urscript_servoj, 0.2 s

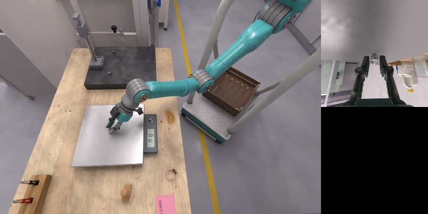R joints 16 50 69 0 -77 0, 1158 -250 994, 65 -19 -73, 27 96 0, 24. Camera 1205 73 1610, -39 -33 -86, -67 74 3
servoj([0.2849, 0.8810, 1.2052, 0.0044, -1.3363, -0.0078])
rq_move(190)

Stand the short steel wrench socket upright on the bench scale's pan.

servoj([0.2857, 0.8732, 1.1970, 0.0047, -1.3205, -0.0083])
rq_move(255)
